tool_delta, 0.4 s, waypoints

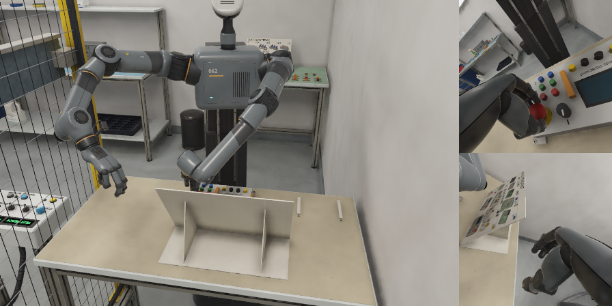R -358 596 942, 0 100 0, 80 0 -60, 51, tips 16 13 124, 27 81 125, 6 81 125, -13 40 66. L -137 796 1213, 0 100 0, 12 0 -99, 30, tips 16 -23 123, 26 -70 125, 6 -70 125, -14 -43 57. Camera 863, 0 45 89, 100 0 0

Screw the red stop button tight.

R500500501t500501500i500499500m500500500r500500500 L500502500500500500505t500503500i500497500m500497500r500501500
